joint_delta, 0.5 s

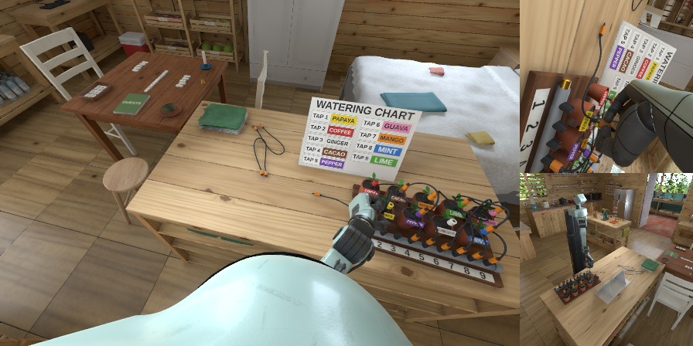R joints 33 -7 134 4 -60 -87, 499 -291 955, 34 -86 -38, 89 42 -16, 0, tips 23 42 129, 25 67 132, 8 54 76, -13 52 67. Torso joints 602. Base. Camera 102 18 1575, 59 15 -79, 25 -97 0

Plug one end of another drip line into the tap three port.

R653524455761468258500t501508496i501492495m500500499r500500500 B500500500
